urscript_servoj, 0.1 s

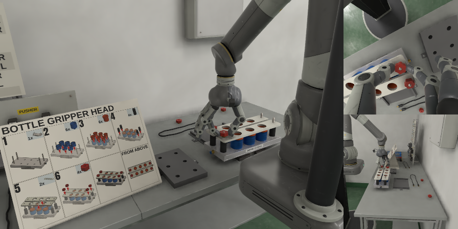R joints 40 -12 41 141 -5 56 -77, 359 27 131, 0 0 -100, 54 84 0, 25, tips 0 -26 175, 30 95 176, 0 22 178, -30 95 176. Torso joints 750. Base. Camera -268 625 524, 80 -48 -36, -53 -85 -4
servoj([0.6898, -0.2013, 0.7242, 2.4583, -0.0865, 0.9816, -1.3482])
rq_move(212)
set_thumb([0.000, -0.026, 0.175])
set_index([0.030, 0.095, 0.176])
set_middle([0.000, 0.022, 0.178])
set_ring([-0.030, 0.095, 0.176])
set_torso([0.750])
set_base([0.000, 0.000, 0.0000])

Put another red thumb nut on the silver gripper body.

servoj([0.7947, -0.2238, 0.8181, 2.4618, -0.0492, 0.9871, -0.9337])
rq_move(237)
set_thumb([0.000, -0.015, 0.172])
set_middle([0.000, 0.005, 0.172])
set_ring([-0.030, 0.096, 0.176])
set_base([0.000, 0.000, -0.0001])
